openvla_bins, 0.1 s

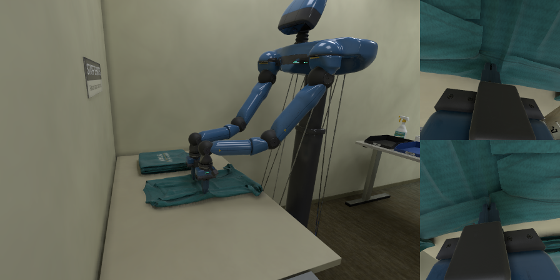R -88 212 1240, -3 96 27, -94 6 -34, 5. L -25 255 1088, -2 96 27, 94 -7 33, 2. Base. Camera 571, 3 -96 -27

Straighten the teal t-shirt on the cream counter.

128 128 127 127 128 127 0 128 128 130 130 128 129 0 128 128 128
